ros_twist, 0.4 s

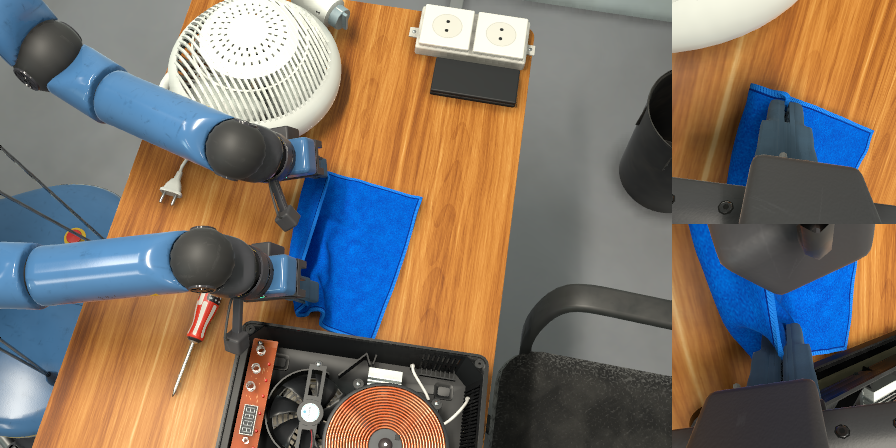R 674 -65 50, 47 23 -85, 87 7 49, 6. L 647 132 51, 35 42 -84, 90 9 42, 2. Camera 809 -438 1108, -10 41 -90, 98 20 -1

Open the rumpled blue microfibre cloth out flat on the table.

right_twist: {linear: {x: 0.125, y: 0.005, z: 0.158}, angular: {x: -0.04, y: -0.18, z: -0.13}}
right_gripper: {position: 0.000}
left_twist: {linear: {x: 0.142, y: 0.009, z: 0.154}, angular: {x: -0.14, y: -0.22, z: -0.19}}
left_gripper: {position: 0.000}
